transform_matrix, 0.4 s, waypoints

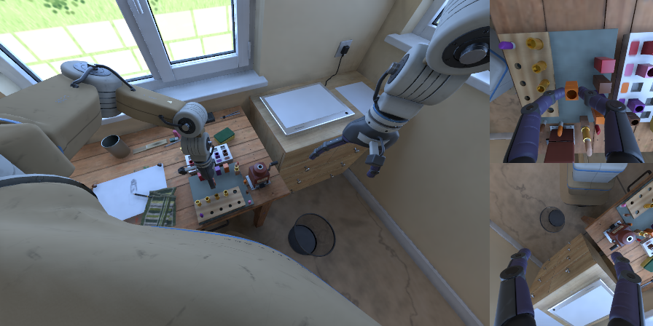R 390 -124 298, 0 0 -100, 0 100 0, 126, tips 0 -74 146, 0 74 147. L 303 261 70, 0 -1 -100, 73 69 0, 15, tips 0 17 146, 0 -15 146. Base. Camera 83 27 662, 50 20 -84, 37 -93 0
right matrix: -1.000 0.000 -0.003 0.390 0.000 1.000 -0.002 -0.124 0.003 -0.002 -1.000 0.298; gripper: 0.126; thumb: 0.000 -0.074 0.146; index: 0.000 0.074 0.147
left matrix: -0.687 0.727 0.002 0.303 0.727 0.687 -0.006 0.261 -0.006 -0.003 -1.000 0.070; gripper: 0.015; thumb: 0.000 0.017 0.146; index: 0.000 -0.015 0.146
base: 0.000 0.000 0.000

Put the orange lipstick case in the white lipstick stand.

right matrix: -1.000 0.000 -0.001 0.390 0.000 1.000 -0.001 -0.124 0.001 -0.001 -1.000 0.298
left matrix: -0.687 0.727 -0.002 0.318 0.727 0.687 -0.005 0.272 -0.002 -0.005 -1.000 0.100; gripper: 0.001; thumb: 0.000 0.004 0.141; index: 0.000 0.003 0.138
base: 0.000 0.000 -0.001
